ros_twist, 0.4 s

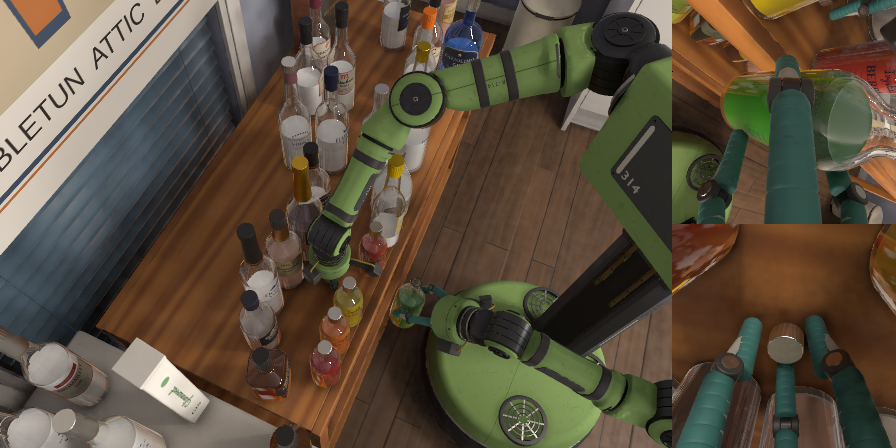R 528 -237 16, -3 -10 -99, 6 99 -10, 36. L 406 -86 77, 37 -63 -68, 34 -59 73, 65. Camera 682 211 1071, -17 -46 -87, -94 35 0

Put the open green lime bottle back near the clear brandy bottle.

right_twist: {linear: {x: 0.000, y: -0.001, z: 0.100}, angular: {x: 0.00, y: 0.00, z: 0.00}}
right_gripper: {position: 0.036}
left_twist: {linear: {x: 0.000, y: 0.000, z: 0.000}, angular: {x: 0.00, y: 0.00, z: 0.00}}
left_gripper: {position: 0.056}
